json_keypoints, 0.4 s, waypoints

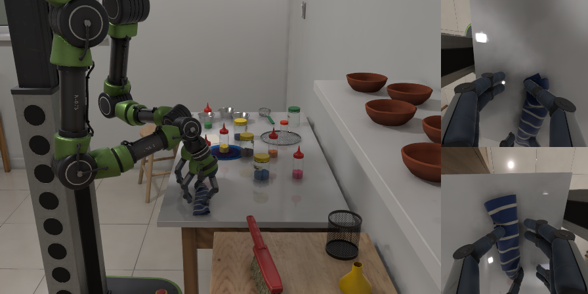R 334 -52 32, -19 -2 -98, -98 -8 19, 31, tips 0 -25 146, 12 23 147, -12 23 147. L 293 81 23, -16 -1 -99, 98 8 -16, 31, tips 0 25 145, 12 -23 147, -12 -24 147. Base. Camera 507 -1347 728, -7 93 -37, 100 7 -1
{"right": {"points": [357.0, -49.4, 150.2, 359.4, -49.9, 27.5, 309.2, -54.2, 37.3], "thumb": [0.0, -25.0, 145.5], "index": [11.5, 23.5, 146.6], "middle": [-11.5, 23.4, 146.9]}, "left": {"points": [311.9, 81.9, 141.1, 318.0, 82.6, 18.6, 267.9, 78.6, 26.6], "thumb": [0.0, 24.5, 145.4], "index": [11.5, -23.4, 146.8], "middle": [-11.5, -23.6, 146.9]}, "base": [0.0, 0.0, 0.000]}

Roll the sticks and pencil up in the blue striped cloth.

{"right": {"points": [357.3, -53.5, 156.2, 359.5, -54.0, 33.5, 309.5, -58.3, 43.2], "thumb": [0.0, -24.4, 145.6], "index": [11.5, 23.2, 146.5], "middle": [-11.5, 23.5, 146.8]}, "left": {"points": [311.9, 81.9, 140.8, 318.2, 82.6, 18.2, 267.5, 78.6, 26.4], "thumb": [0.0, 25.1, 145.5], "index": [11.5, -23.2, 147.0], "middle": [-11.5, -23.7, 146.9]}, "base": [0.0, -0.1, 0.000]}
